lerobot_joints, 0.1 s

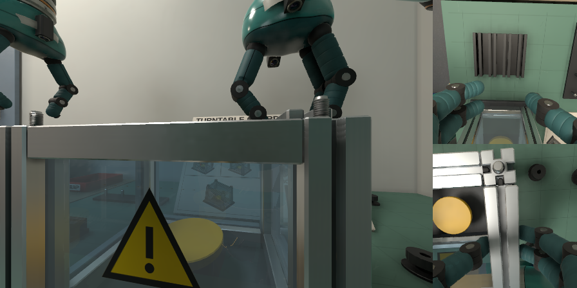R joints 135 76 -79 134 -58 88 24, 317 -147 193, -1 -2 -100, -46 -89 2, 24, tips 0 -21 145, 12 20 146, -12 19 146. L joints 131 69 -84 94 -65 98 26, 497 194 237, -1 0 -100, 88 -48 -1, 43, tips 0 31 145, 12 -30 146, -12 -30 146. Torso joints 418. Base. Head -17 0. Camera 187 -27 173, 96 -30 0, -30 -96 0
{"right_j1.pos": 134.6, "right_j2.pos": 75.6, "right_j3.pos": -79.3, "right_j4.pos": 133.7, "right_j5.pos": -57.6, "right_j6.pos": 87.8, "right_j7.pos": 23.6, "right_grip.pos": 19, "right_thumb_x.pos": 0.0, "right_thumb_y.pos": -21.1, "right_thumb_z.pos": 144.8, "right_index_x.pos": 11.5, "right_index_y.pos": 19.5, "right_index_z.pos": 146.0, "right_middle_x.pos": -11.5, "right_middle_y.pos": 19.5, "right_middle_z.pos": 146.3, "left_j1.pos": 131.3, "left_j2.pos": 69.3, "left_j3.pos": -84.0, "left_j4.pos": 93.7, "left_j5.pos": -65.0, "left_j6.pos": 98.2, "left_j7.pos": 25.5, "left_grip.pos": 34, "left_thumb_x.pos": 0.0, "left_thumb_y.pos": 30.6, "left_thumb_z.pos": 145.3, "left_index_x.pos": 11.5, "left_index_y.pos": -29.9, "left_index_z.pos": 146.1, "left_middle_x.pos": -11.5, "left_middle_y.pos": -29.8, "left_middle_z.pos": 146.3, "t1.pos": 418.4, "forward.pos": 0.0, "left.pos": 0.0, "turn_left.pos": 0.0, "pan.pos": -17.2, "tilt.pos": 0.0}

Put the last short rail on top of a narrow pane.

{"right_j1.pos": 134.2, "right_j2.pos": 75.5, "right_j3.pos": -79.5, "right_j4.pos": 134.1, "right_j5.pos": -58.1, "right_j6.pos": 87.4, "right_j7.pos": 23.8, "right_grip.pos": 7, "right_thumb_x.pos": 0.0, "right_thumb_y.pos": 3.7, "right_thumb_z.pos": 133.8, "right_index_x.pos": 11.5, "right_index_y.pos": -0.1, "right_index_z.pos": 138.3, "right_middle_x.pos": -11.5, "right_middle_y.pos": -1.2, "right_middle_z.pos": 137.5, "left_j1.pos": 131.3, "left_j2.pos": 69.3, "left_j3.pos": -84.0, "left_j4.pos": 93.8, "left_j5.pos": -65.0, "left_j6.pos": 98.2, "left_j7.pos": 25.6, "left_grip.pos": 35, "left_thumb_x.pos": 0.0, "left_thumb_y.pos": 31.3, "left_thumb_z.pos": 145.1, "left_index_x.pos": 11.5, "left_index_y.pos": -29.2, "left_index_z.pos": 146.0, "left_middle_x.pos": -11.5, "left_middle_y.pos": -29.1, "left_middle_z.pos": 146.2, "t1.pos": 418.4, "forward.pos": 0.0, "left.pos": 0.1, "turn_left.pos": 0.0, "pan.pos": -17.0, "tilt.pos": 0.0}
